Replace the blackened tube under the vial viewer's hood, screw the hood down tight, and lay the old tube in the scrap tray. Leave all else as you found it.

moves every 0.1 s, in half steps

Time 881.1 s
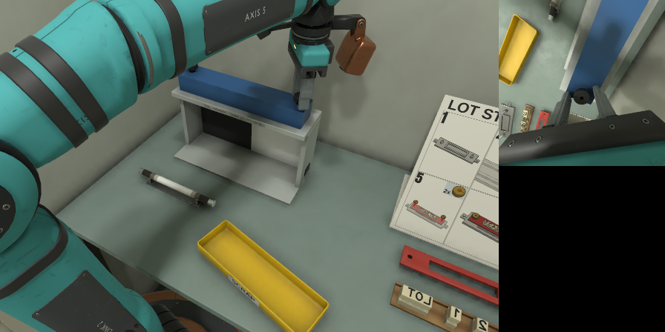C543 R527597402500600499479501598042

R498496498502380500500
R499498498502380501500
R499498497500380500500
R498498499500380500500
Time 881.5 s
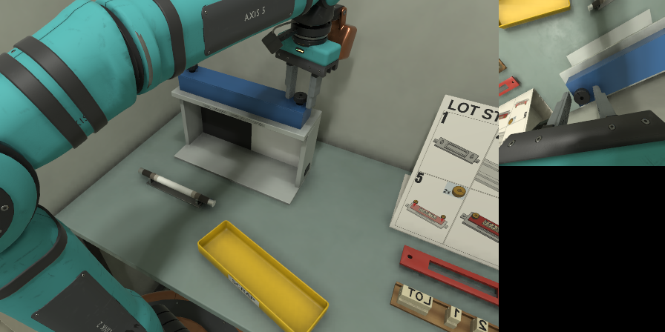C543 R527597402500600499422500562042

R499498499500380500500
R499498498501394502500
R499498498501430502500
hold
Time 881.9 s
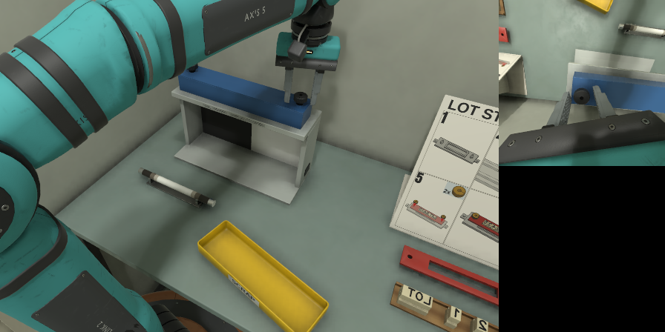C543 R527597402499600499401500512042

hold
hold
hold
R498498498502500500496
hold
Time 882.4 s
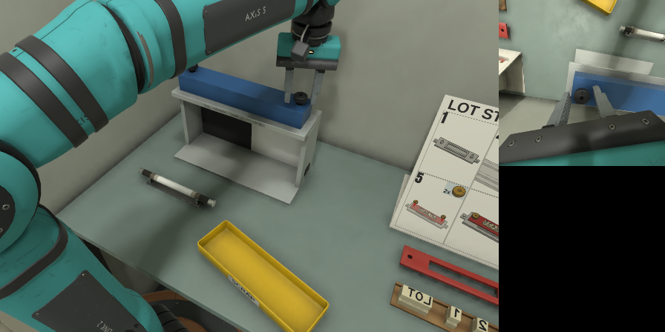C543 R527597402499600500401499510040

R498498498500500498496
R500498498500500498496
R500498498500500500496
R500498498500500500496
